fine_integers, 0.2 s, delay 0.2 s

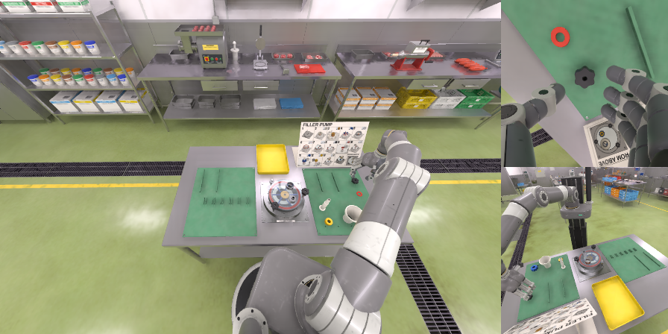R 792 -179 96, -1 1 -100, 14 99 0, 52, tips 0 -39 175, 30 36 178, 0 37 178, -30 37 178. Base. Camera 9 187 911, 55 25 -80, 41 -91 0
79184,-17896,9564,-2135,-31194,-66,5199,0,-3852,17546,3034,3641,17824,0,3676,17830,-3034,3661,17837,0,0,0

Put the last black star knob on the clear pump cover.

79416,-17908,7320,-1733,-31335,-8,5233,0,-3876,17545,3034,3615,17804,0,3699,17822,-3034,3652,17844,0,0,1
